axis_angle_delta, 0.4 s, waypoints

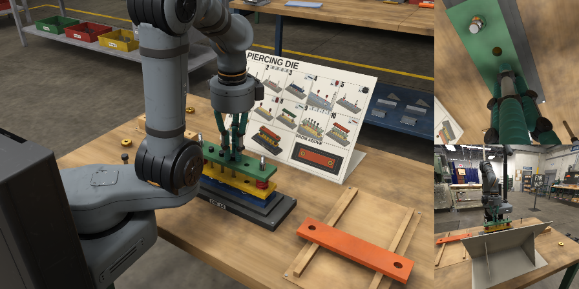R 401 -108 140, 1 0 -100, -94 -34 -2, 17. Base. Camera -294 -560 686, 69 50 -53, 57 -82 -3

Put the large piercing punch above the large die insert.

position: 0.0 0.0 -0.3; rotation: 0.67 -0.52 0.53 0.1; gripper: 0.9
